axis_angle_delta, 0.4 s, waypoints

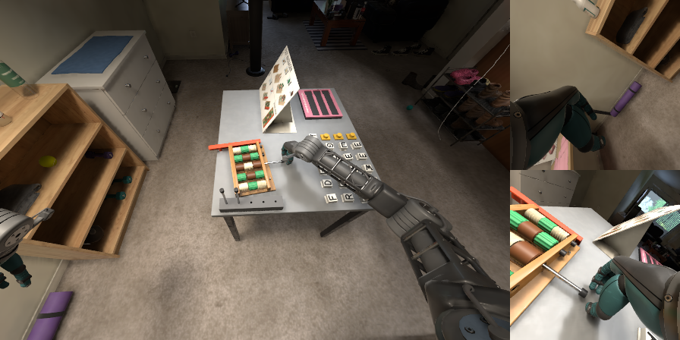R 624 -335 37, 0 1 -100, 99 -16 0, 24, tips 15 27 124, 24 66 125, 6 66 125, -10 41 66. L 427 545 185, -47 16 -87, -28 -96 -2, 21, tips 15 -21 124, 15 -72 125, 7 -44 74, -10 -41 66. Base. Head -20 57. Camera 225 -24 695, 51 -19 -84, -35 -94 0

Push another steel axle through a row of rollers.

right position: -0.5 -0.5 0.0; gripper: 1.2; thumb: 0.0 0.6 0.0; index: 0.0 -0.7 0.0; middle: 0.0 -0.7 0.0; ring: 0.0 0.0 0.0
left position: 0.0 0.0 0.0; gripper: 2.1; thumb: 0.0 0.0 0.0; index: 0.0 0.0 0.0; middle: 0.0 0.0 0.0; ring: 0.0 0.0 0.0
head: 0.1 0.0
